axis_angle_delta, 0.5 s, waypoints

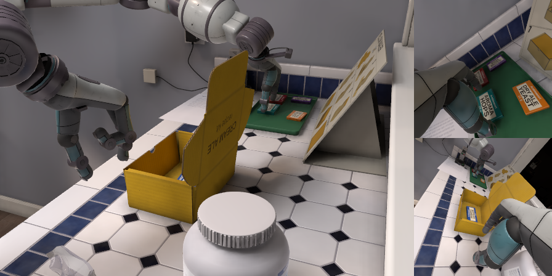R 737 -104 166, 3 8 -100, 33 94 8, 31, tips 21 22 154, 22 93 154, 9 54 93. L 783 653 38, 0 1 -100, 4 -100 -1, 58, tips 22 -4 154, 21 -111 155, 9 -54 93. Base. Camera 1149 -580 474, -39 82 -41, 90 43 0

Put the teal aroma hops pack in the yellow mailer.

right position: 0.0 0.0 -0.1; gripper: 3.0; thumb: 0.0 0.0 0.0; index: 0.0 0.0 0.0; middle: 0.0 0.0 0.0
left position: 0.0 0.0 -1.6; rotation: -0.96 0.24 -0.11 0.7; gripper: 5.0; thumb: 0.0 0.1 0.0; index: 0.0 0.1 0.0; middle: 0.0 0.0 -0.1
base: 0.1 0.0 0.0
